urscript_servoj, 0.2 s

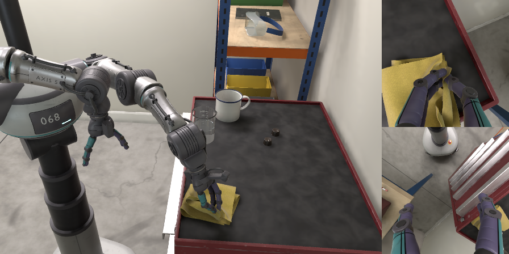R joints 141 -8 48 76 -24 -73 -38, 324 32 1090, 0 0 -100, 0 100 0, 83, tips 0 -50 96, 8 49 97, -8 49 97. L joints 108 -2 11 32 -23 -53 120, 546 165 1001, 42 13 -90, 28 -96 0, 0, tips 0 3 98, 8 -4 98, -8 -3 98. Torso joints 350. Camera 891 -208 1573, -62 54 -57, 65 76 1
servoj([2.4687, -0.1395, 0.8391, 1.3237, -0.4224, -1.2726, -0.6719]) # right
rq_move(0) # right
set_thumb([0.000, -0.050, 0.096]) # right
set_index([0.008, 0.049, 0.097]) # right
set_middle([-0.008, 0.049, 0.097]) # right
servoj([1.8929, -0.0411, 0.1867, 0.5667, -0.3970, -0.9325, 2.0946]) # left
rq_move(255) # left
set_thumb([0.000, 0.003, 0.098]) # left
set_index([0.008, -0.004, 0.098]) # left
set_middle([-0.008, -0.003, 0.098]) # left
set_torso([0.350])

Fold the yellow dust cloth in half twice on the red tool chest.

servoj([1.8843, -0.0402, 0.1643, 0.5730, -0.4063, -0.8927, 2.1291]) # left
set_thumb([0.000, -0.008, 0.092]) # left
set_index([0.008, 0.005, 0.094]) # left
set_middle([-0.008, 0.007, 0.094]) # left
